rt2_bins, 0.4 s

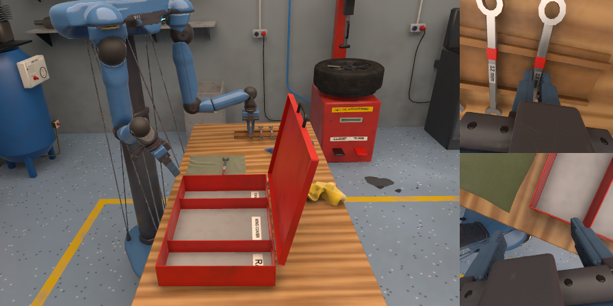R 343 -243 144, 21 39 -90, 88 -47 0, 94. L 317 454 29, 0 1 -100, -86 -50 0, 13. Base. Camera 1235 -1149 834, -49 74 -45, 84 54 -4

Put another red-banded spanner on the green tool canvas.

0 128 128 128 128 128 128 0 130 125 139 128 128 128 231 128 128 128
